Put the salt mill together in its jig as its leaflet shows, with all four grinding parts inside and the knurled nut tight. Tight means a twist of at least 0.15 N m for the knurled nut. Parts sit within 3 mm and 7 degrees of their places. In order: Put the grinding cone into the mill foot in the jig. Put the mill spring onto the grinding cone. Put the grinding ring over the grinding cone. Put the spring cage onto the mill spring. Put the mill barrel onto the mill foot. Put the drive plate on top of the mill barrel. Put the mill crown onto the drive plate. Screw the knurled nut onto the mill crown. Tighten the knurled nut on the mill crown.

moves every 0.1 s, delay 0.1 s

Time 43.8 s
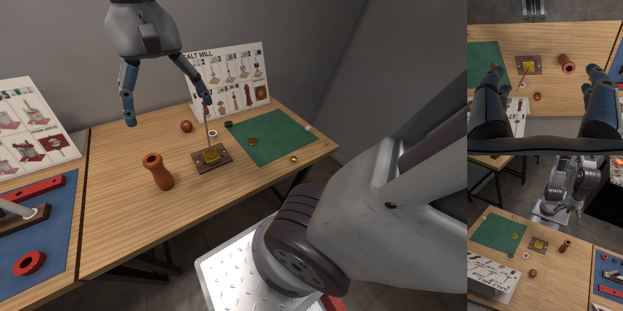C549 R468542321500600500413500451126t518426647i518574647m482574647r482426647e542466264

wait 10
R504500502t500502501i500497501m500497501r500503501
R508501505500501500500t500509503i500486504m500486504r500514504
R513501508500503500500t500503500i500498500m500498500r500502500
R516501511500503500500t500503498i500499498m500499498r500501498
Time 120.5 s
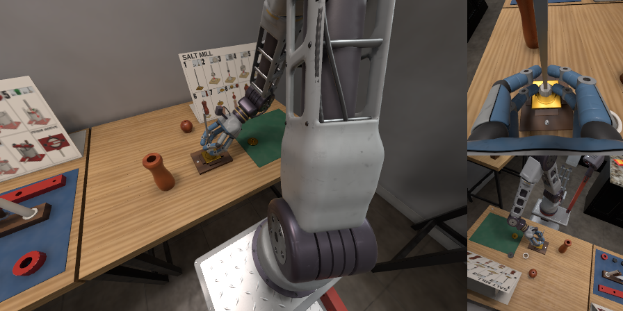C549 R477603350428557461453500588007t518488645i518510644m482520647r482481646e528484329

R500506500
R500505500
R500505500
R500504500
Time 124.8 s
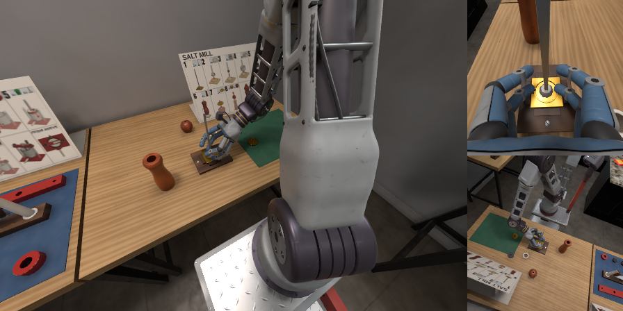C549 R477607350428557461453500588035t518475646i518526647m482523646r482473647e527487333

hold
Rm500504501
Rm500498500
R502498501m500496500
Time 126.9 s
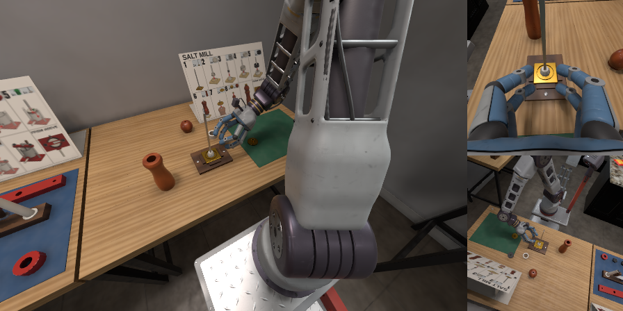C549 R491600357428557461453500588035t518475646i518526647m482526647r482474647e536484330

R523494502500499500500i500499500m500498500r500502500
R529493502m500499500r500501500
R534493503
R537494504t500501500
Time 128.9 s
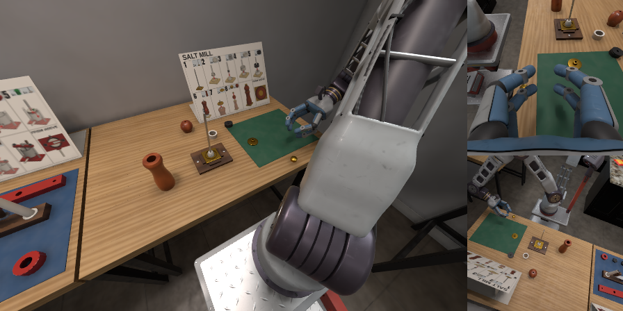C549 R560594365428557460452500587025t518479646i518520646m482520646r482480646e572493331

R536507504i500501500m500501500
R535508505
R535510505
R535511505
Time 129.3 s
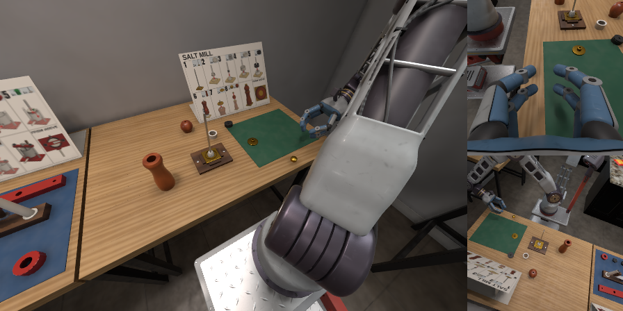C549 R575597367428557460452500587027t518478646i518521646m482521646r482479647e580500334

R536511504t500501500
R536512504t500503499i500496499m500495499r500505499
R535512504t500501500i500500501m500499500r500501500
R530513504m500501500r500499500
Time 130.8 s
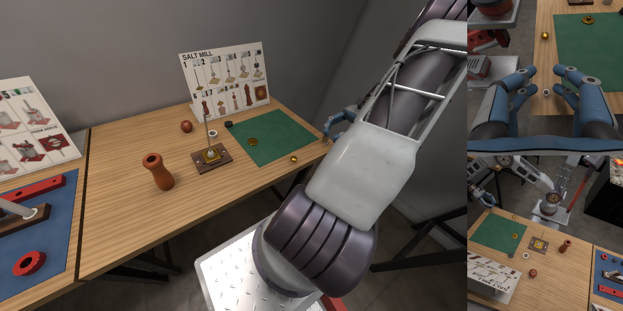C549 R600606371428557460451500587025t518479647i518521647m482521647r482479646e594515338

R499503500
R500504500
R500506500
R500506500
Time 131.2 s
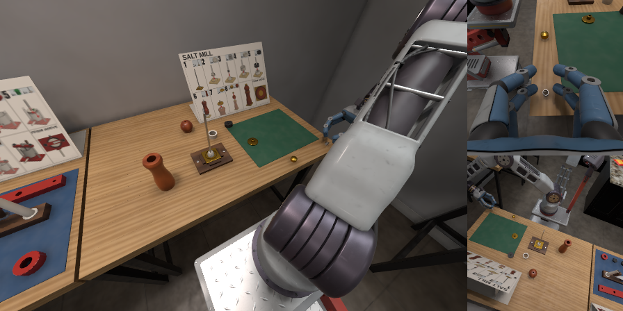C549 R600607371428557460451500587025t518479647i518521647m482521647r482479646e594516338

R499506500
R499506500
R500506500
R500505500
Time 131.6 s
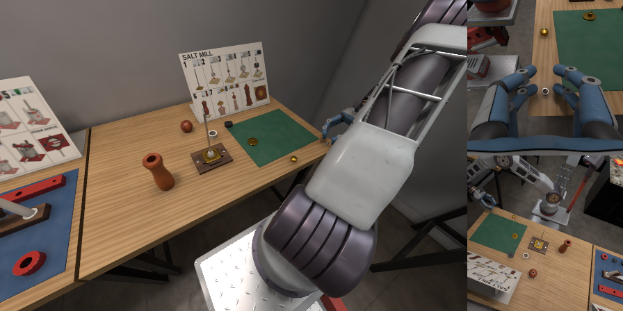C549 R600609371428557460451500587025t518479647i518521647m482521647r482479646e595517339

R500506501
R500506501
R501506500
R501505500
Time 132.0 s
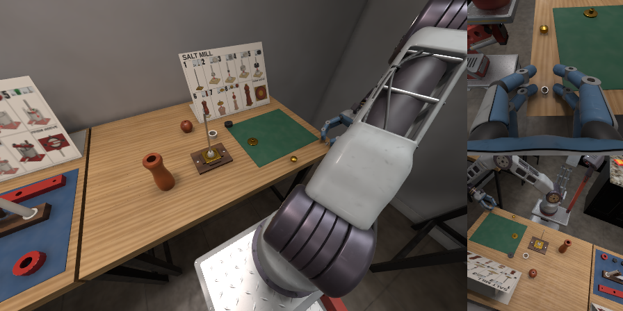C549 R600612371428557460451500587025t518479647i518521647m482521647r482479646e595519339

R500505500
R499504500
R499503500
hold
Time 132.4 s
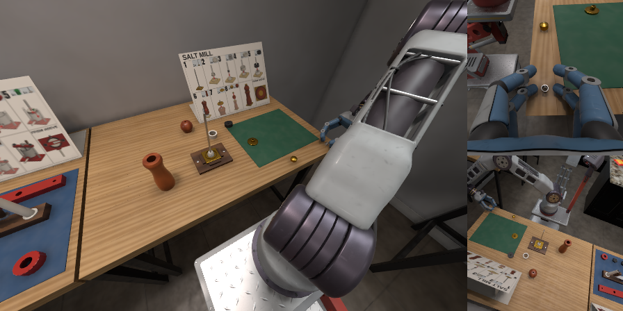C549 R600614371428557460451500587025t518479647i518521647m482521647r482479646e596520340

R500500500
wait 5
R501500500t500501500i500499500m500499500r500501500
Rt500502500i500497500m500498500
R501500499t500506500i500494500m500495500r500505500
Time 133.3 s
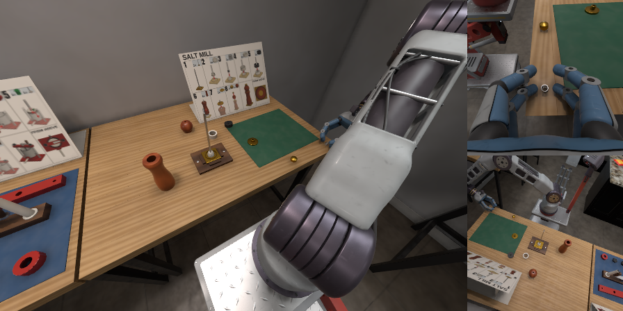C549 R600614371428557460451500587023t518480647i518520647m482520647r482479646e596520340

Ri500494500m500494500
Rt500506500i500494500m500494500r500505500
Rt500506500i500494500m500494500r500505500
Rt500504500m500495500r500505500
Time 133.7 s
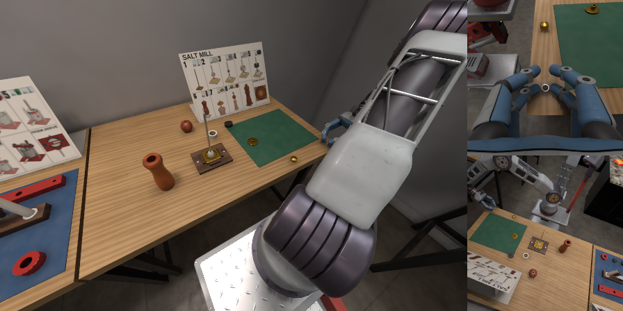C549 R600614371428557460451500587010t518487647i518513647m482514647r482484647e596520340

Rr500505500
Rt500503499i500495498m500494498r500504498
Rt500501500i500500499m500496499r500505499
Rt500499500i500501500r500506499
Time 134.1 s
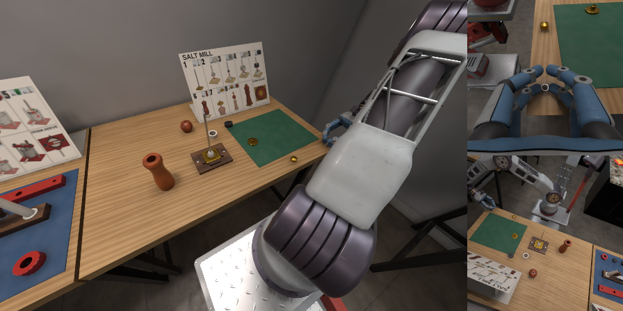C549 R600614371428557460451500587001t518491646i518508646m482513647r482486647e596520340

Rt500499500m500496498
Rm500495498r500507498
Rm500494498r500507498
Rr500508498
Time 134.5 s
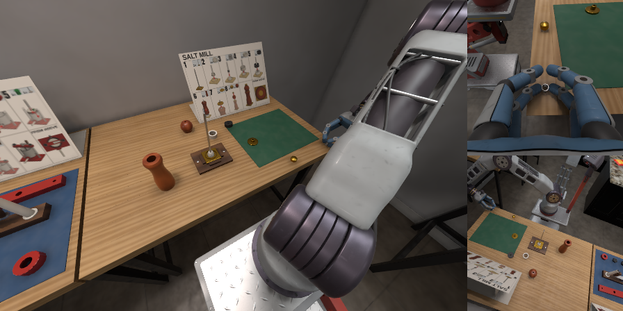C549 R600614371428557460451500587003t518490646i518510647m482513647r482487648e596520340

Rt500501500i500498500m500496498r500505498
Rt500505500i500495500m500498499r500503499
hold
Rt500501500i500499500m500497499r500504499
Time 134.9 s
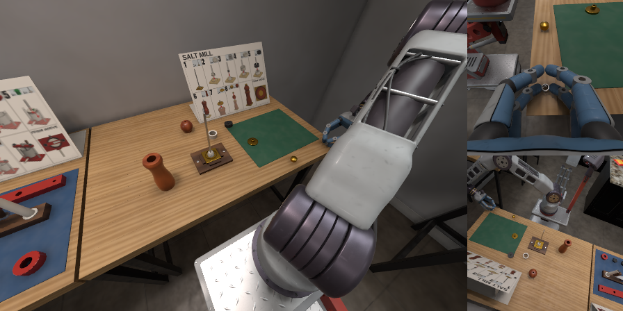C549 R600614371428557460451500587000t518493647i518507647m482514647r482487648e596520340

Rt500502498i500495497m500492497r500509496
Rt500503498i500494497m500491497r500510496
Ri500494497
Rm500491497
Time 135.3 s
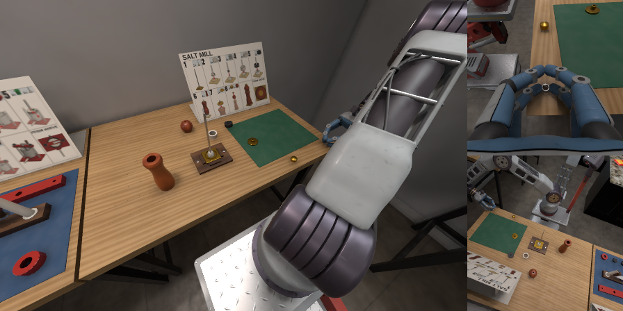C549 R600614371428557460451500587000t518493646i518506646m482513647r482488647e596520340

hold
Ri500495498
hold
R500498500
R500497500
R500495500
R500494500
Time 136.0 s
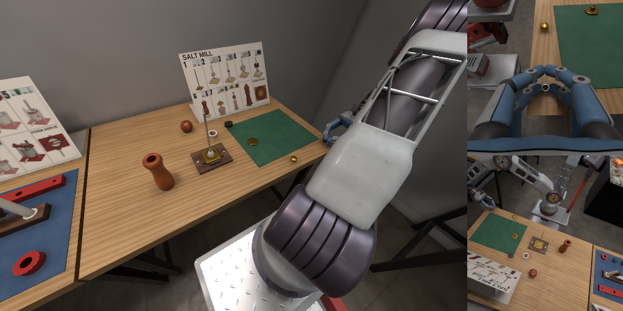C549 R600613371428557460451500587000t518493646i518506646m482513647r482488647e596519339

R500492500
R500492501
R500492500
R500494500
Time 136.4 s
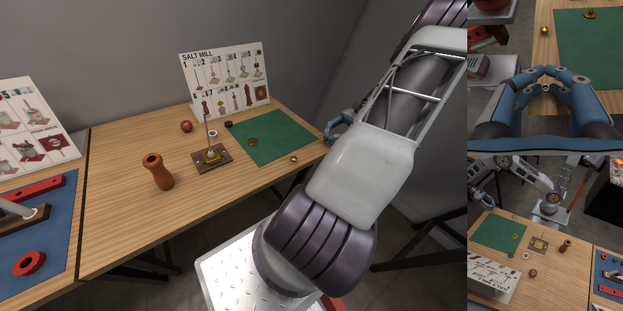C549 R600610371428557460451500587000t518493646i518506646m482513647r482488647e595518339

hold
R500499500
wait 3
R496496499
R492492499
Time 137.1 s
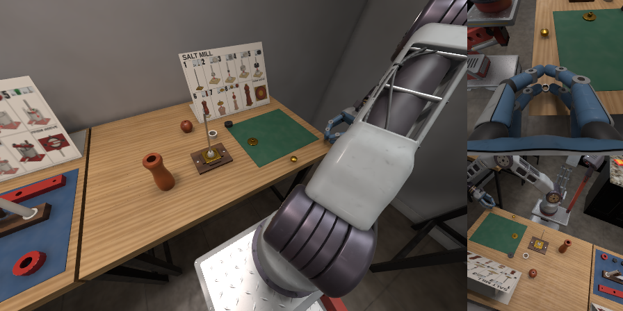C549 R600609371428557460451500587000t518493646i518506646m482513647r482488647e594517338

R488486498
R485483497
R479477495
R474474495
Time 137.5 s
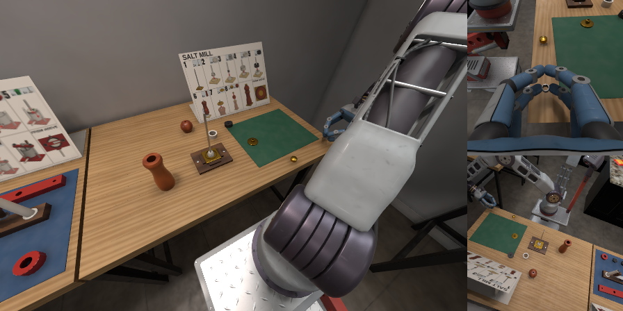C549 R596604370428557460451500587000t518493646i518506646m482513647r482488647e591512337

R472473494
R473474495
R473474495
R472474495
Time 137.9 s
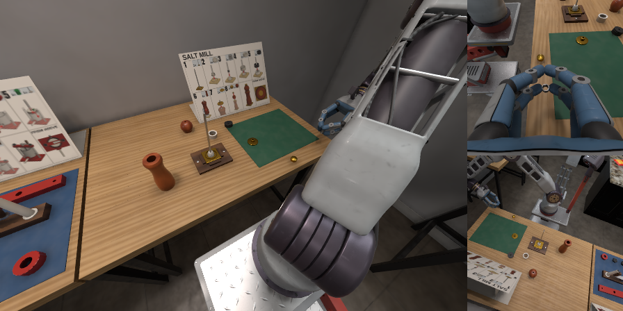C549 R585593368429558460451500587000t518493646i518506646m482513647r482488647e583501332

R471475495
R471477495
R471478495
R471479495
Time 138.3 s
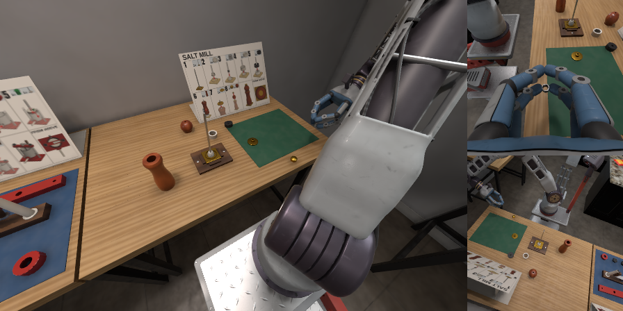C549 R572582365429558460451500587000t518493646i518506646m482513647r482488647e573490326

R470480495
R470480495
R469481495
R469482495
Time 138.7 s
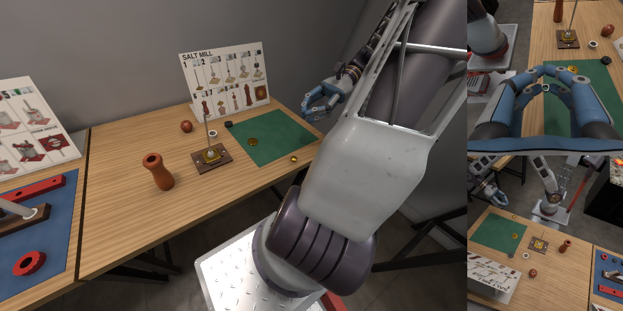C549 R561575363429558460451500587000t518493646i518506646m482513647r482488647e566485322

R469484496
R469485496
R468486496
R467486496
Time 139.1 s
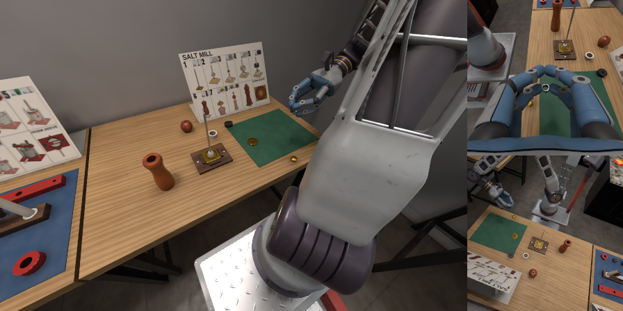C549 R549568361429558460451500587000t518493646i518506646m482513647r482488647e558479316

R467487497
R466487499
R464487499
R463487499
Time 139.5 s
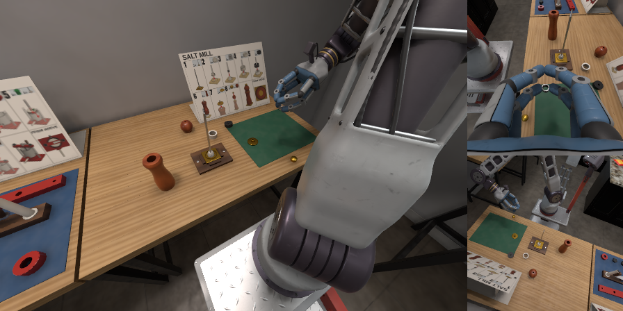C549 R535563360429558460451500587000t518493646i518506646m482513647r482488647e551475311

R463488499
R463489500
R462489500
R462489500
